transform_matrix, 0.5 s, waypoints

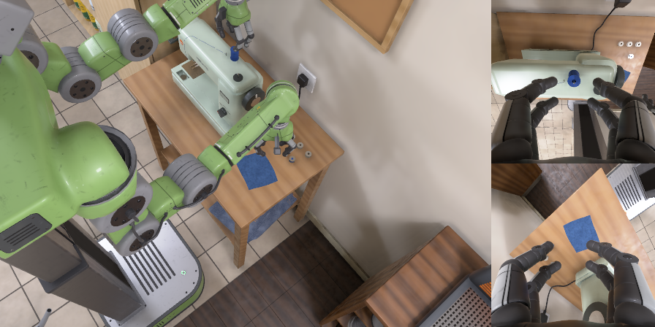R 544 -146 752, -1 0 -100, -79 61 0, 50, tips 18 -37 147, 18 28 147, -18 28 147, -18 -28 147. L 630 162 901, 0 0 -100, 0 -100 0, 54, tips 18 38 147, 18 -32 147, -18 -32 147, -18 32 147. Camera 84 -542 1831, 30 33 -89, 79 -62 3
right matrix: -0.611 -0.792 -0.005 0.544 -0.792 0.611 -0.002 -0.146 0.005 0.003 -1.000 0.752; gripper: 0.050; thumb: 0.018 -0.037 0.147; index: 0.018 0.028 0.147; middle: -0.018 0.028 0.147; ring: -0.018 -0.028 0.147
left matrix: 1.000 0.000 -0.002 0.630 0.000 -1.000 0.001 0.162 -0.002 -0.001 -1.000 0.901; gripper: 0.054; thumb: 0.018 0.038 0.147; index: 0.018 -0.032 0.147; middle: -0.018 -0.032 0.147; ring: -0.018 0.032 0.147

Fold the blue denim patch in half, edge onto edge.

right matrix: -0.295 -0.956 0.003 0.530 -0.956 0.295 -0.003 -0.104 0.002 -0.004 -1.000 0.642; gripper: 0.029; thumb: 0.018 -0.022 0.145; index: 0.018 0.016 0.144; middle: -0.018 0.016 0.144; ring: -0.018 -0.016 0.144
left matrix: 1.000 -0.001 -0.001 0.630 -0.001 -1.000 0.000 0.161 -0.001 0.000 -1.000 0.902; gripper: 0.045; thumb: 0.018 0.031 0.147; index: 0.018 -0.031 0.147; middle: -0.018 -0.031 0.147; ring: -0.018 0.031 0.147
